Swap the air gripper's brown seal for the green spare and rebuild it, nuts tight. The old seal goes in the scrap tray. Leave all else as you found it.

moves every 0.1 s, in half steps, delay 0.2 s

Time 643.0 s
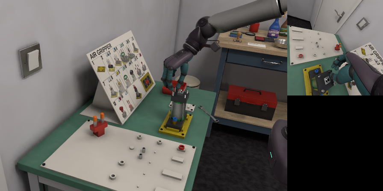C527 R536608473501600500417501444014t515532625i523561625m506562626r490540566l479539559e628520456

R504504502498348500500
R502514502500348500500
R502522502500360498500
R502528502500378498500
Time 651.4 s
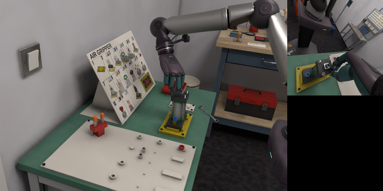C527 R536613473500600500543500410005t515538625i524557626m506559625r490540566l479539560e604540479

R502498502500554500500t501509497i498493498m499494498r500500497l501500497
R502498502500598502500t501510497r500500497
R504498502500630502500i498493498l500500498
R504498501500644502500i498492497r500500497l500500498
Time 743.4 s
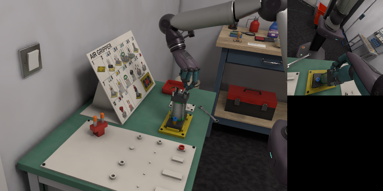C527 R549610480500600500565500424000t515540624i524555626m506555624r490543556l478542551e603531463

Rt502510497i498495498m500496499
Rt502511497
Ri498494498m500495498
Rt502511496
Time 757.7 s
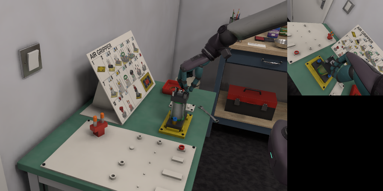C527 R551613479500600499400500506000t514539624i524553625m506555625r490542556l478541551e636515433

R502500500502558500500t502508497m500496498
R500500500502558500500t502506498
R500500500500558500500t501507498
R500500500500558500500t501509497i498494498m500495498
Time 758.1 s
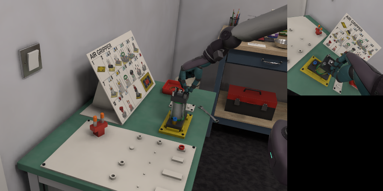C527 R551613479500600500407501538000t515539624i524553626m506555625r490543556l478542551e641515431

R500498502500558502500
R502498502500558502500
R502500502500558500500t502510497
R502498502502558500500m500494497
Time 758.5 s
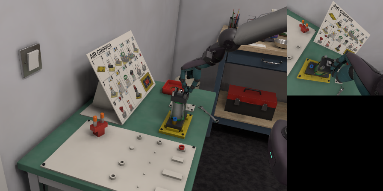C527 R551613479500600499424501565000t515539624i524553626m506555625r490543556l478542551e642515430

R502498502502562500500
R502498502502566500500
R502500502500574500500t501508498m500495498
R502500502500588500500t501510497
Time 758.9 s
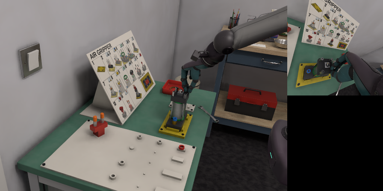C527 R551613479500600499449501586000t515539624i524553626m506555625r490543556l478542551e639515431

R502500502500604500500t501509497
R502500502500622500500t501510496
R502500502500636498500t501511496
R502500502500644498500
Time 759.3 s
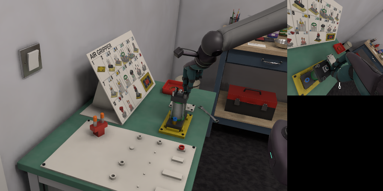C527 R550613479499600499499501600000t515538624i524553626m506554625r490543556l478542551e628516433

R502500502500650498500
R502500500500652498500
R502500500500654498500
R504500501498654498500
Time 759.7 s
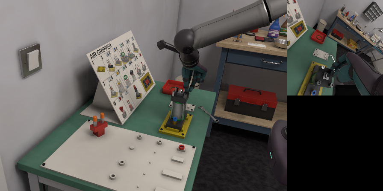C527 R550613479499600500572501570000t515538624i524552625m506554625r490543556l478542551e609522436

R502500500498640498500t501507498i499497499m500497499
R502500502498596500500t500502500i500499500m500499500
R502500500498552500500t500498500i500502500m500502500
R502500500t500497500i500504500m500504500
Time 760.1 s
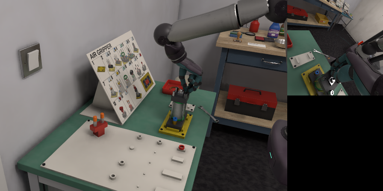C527 R550613479500600501600500501001t515537625i524553626m506554625r490543556l478542551e596528441

Rt500495500i501509500m500507500r500500501l500500501
Rt501495499i500509499m500506500r500500503
Rr500499504l501498505
Rt500497500i499502500r500498507l500499503
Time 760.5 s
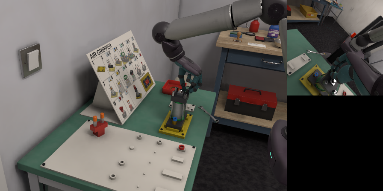C527 R550613479500600500600500492012t515533624i524560625m506560625r490542557l478542552e595529441

Rt500499500r500499504l501498506
Rr500501503
Rt500501500i500499500r500500502
Rr500500502l500500502
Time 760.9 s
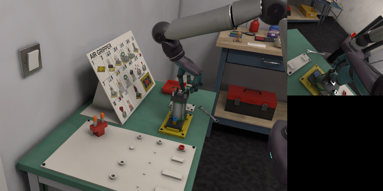C527 R550613479500600500600500492016t515531624i523562625m506561625r490541563l479539558e595529441

hold
Rt500501500r500499501
Rr500499501
R502496500500496500500
R504486501500478500500r500500501
R504478501500452500500
R504474501500414502500
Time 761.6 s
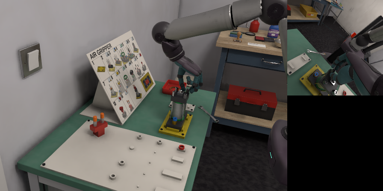C527 R550613479500600500600500493015t516532624i523561625m506561625r490540566l478539560e595529441

R504474499500384502500
R502482498502362500500
R502488498502352500500
R502494500502348500500
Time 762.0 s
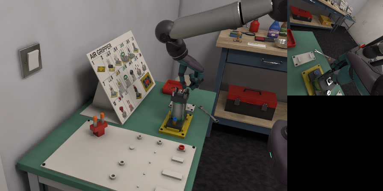C527 R550609479499600499592501539015t516532624i523561625m506561625r490540566l479539560e605523437

R504496501502348500500
R504498499502348500500
R504498499502352500500
R504498499502358500500
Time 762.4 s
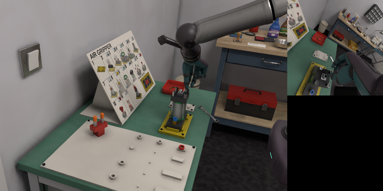C527 R550608479500600499534501594015t515532624i523561625m506561625r490540566l479539560e624517433

R504498499504368502500
R504498499504386502500
R504498501501406504500
R504498502501420504500
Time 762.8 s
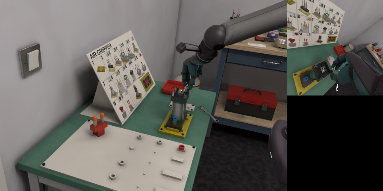C527 R551608479501600499459502591015t515532624i523561625m506561625r490540566l479539560e640515431

R503498504501428504500
R501498504502432502500
R501496506502436502500
R501496506502436502500
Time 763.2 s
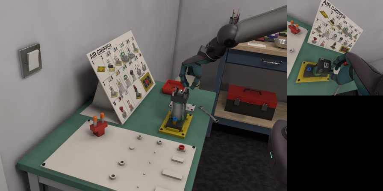C527 R551609479501600499423501564015t515532624i523561625m506561625r490540566l479539560e644515430

R501496504500434502500
R500498502500428502500
R498498502500422502500
R498496502501414504500
